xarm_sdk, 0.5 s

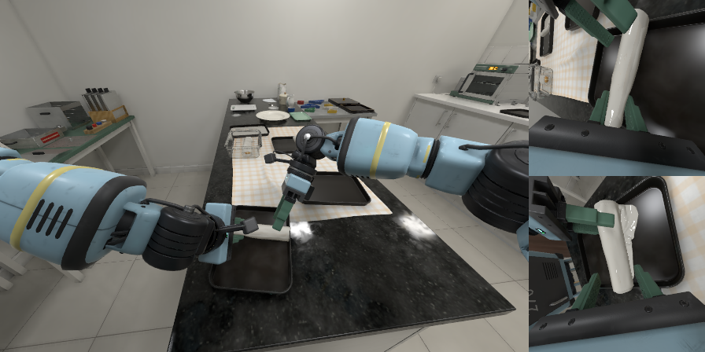R 509 -34 64, -43 40 -81, 86 -7 -50, 60. L 500 65 39, 63 -30 -72, -74 6 -67, 28. Base. Head 0 35. Camera 209 0 409, 82 0 -57, 0 -100 0
right.set_servo_cartesian([508.5, -33.7, 64.3, -148.3, -18.4, 74.2])
right.set_gripper_position(462)
left.set_servo_cartesian([499.6, 65.4, 39.2, -137.0, -10.5, -104.5])
left.set_gripper_position(213)
base.move(0.0, 0.0, 0.0)
head.move(0.1, 35.1)

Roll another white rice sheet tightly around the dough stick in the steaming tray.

right.set_servo_cartesian([505.9, -30.0, 58.4, -149.4, -17.9, 74.3])
left.set_servo_cartesian([499.6, 64.5, 40.9, -136.4, -12.6, -104.7])
left.set_gripper_position(194)
base.move(-0.2, 0.0, 0.0)
